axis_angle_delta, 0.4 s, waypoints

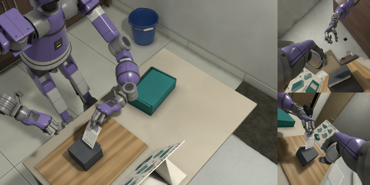R 408 -352 1045, 21 12 -97, 86 45 24, 28, tips 15 25 124, 24 69 126, 6 68 125, -10 40 67. L 492 -189 986, -2 -76 -64, 2 64 -77, 0, tips 15 -39 123, 23 -51 125, 6 -52 124, -10 -42 57. Base. Camera 1214 -664 2246, -43 46 -78, 75 66 -3

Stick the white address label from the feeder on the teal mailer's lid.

right position: 0.0 0.0 0.0; gripper: 2.8; thumb: 0.0 0.0 0.0; middle: 0.0 0.0 0.0; ring: 0.0 0.0 0.0
left position: 0.4 5.6 0.0; rotation: 0.01 0.00 1.00 10.5; thumb: 0.0 -0.3 -0.1; index: 0.0 0.1 0.0; middle: 0.0 0.2 -0.1; ring: 0.0 0.0 -0.1
base: 0.0 0.0 0.0
